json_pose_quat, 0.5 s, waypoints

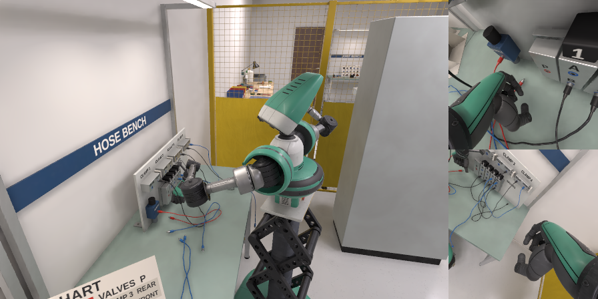R 291 -464 384, -2 2 -100, 92 39 -1, 11, tips 17 29 107, 18 65 108, 7 44 74, -10 41 66, -22 39 59. L 516 162 69, 5 -19 -98, -25 -95 17, 9, tips 17 -30 107, 18 -64 108, 6 -44 74, -10 -40 66, -22 -39 60. Base. Camera -275 1049 886, 46 -79 -40, -87 -50 -1
{"right": {"position": [0.291, -0.464, 0.384], "rotation": [0.014, -0.554, -0.832, -0.003], "gripper": 0.011, "thumb": [0.017, 0.029, 0.107], "index": [0.018, 0.065, 0.108], "middle": [0.007, 0.044, 0.074], "ring": [-0.010, 0.041, 0.066], "little": [-0.022, 0.039, 0.059]}, "left": {"position": [0.516, 0.162, 0.069], "rotation": [0.090, 0.987, -0.125, 0.035], "gripper": 0.009, "thumb": [0.017, -0.030, 0.107], "index": [0.018, -0.064, 0.108], "middle": [0.006, -0.044, 0.074], "ring": [-0.010, -0.040, 0.066], "little": [-0.022, -0.039, 0.060]}, "base": [0.000, 0.000, 0.000]}

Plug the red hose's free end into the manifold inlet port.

{"right": {"position": [0.288, -0.481, 0.384], "rotation": [0.000, -0.538, -0.843, -0.001], "gripper": 0.010, "thumb": [0.017, 0.028, 0.107], "middle": [0.006, 0.044, 0.074], "ring": [-0.010, 0.040, 0.065], "little": [-0.021, 0.039, 0.058]}, "left": {"position": [0.537, 0.178, 0.022], "rotation": [-0.009, 0.989, 0.044, 0.140], "gripper": 0.008, "middle": [0.006, -0.044, 0.073], "little": [-0.021, -0.039, 0.060]}}
